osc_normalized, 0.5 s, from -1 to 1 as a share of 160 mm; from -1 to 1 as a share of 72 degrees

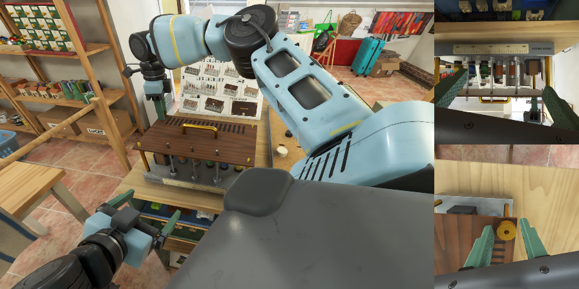R 633 -413 1007, 0 0 -100, 64 -77 0, 39. L 411 -170 954, 33 -83 -45, 94 26 20, 110. Base. Head -55 40. Camera 161 -70 1325, 44 -63 -64, -82 -57 0

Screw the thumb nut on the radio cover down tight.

[-0.002, -0.003, -0.004, 0.000, -0.001, 0.431, 0.29, 0.000, 0.000, 0.000, 0.000, 0.000, 0.000, -1.00, 0.000, 0.000, 0.000, 0.000, 0.000]
